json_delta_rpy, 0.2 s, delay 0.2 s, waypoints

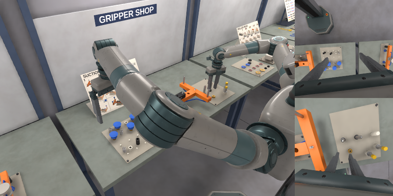R 561 -363 99, 0 1 -100, -41 -91 -1, 40. L 543 470 376, 0 0 -100, 0 100 0, 128. Base. Camera 9 785 887, 59 -55 -59, -69 -73 -2

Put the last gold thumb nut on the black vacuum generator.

{"right": {"position": {"x": -10.4, "y": -34.2, "z": -38.0}, "rotation": {"roll": -0.5, "pitch": 0.0, "yaw": 17.2}}, "left": {"position": {"x": 0.4, "y": 0.6, "z": -0.7}, "rotation": {"roll": 0.1, "pitch": 0.0, "yaw": 0.0}}, "base": {"forward": 0.0, "left": -0.4, "turn_left": 0.0}}
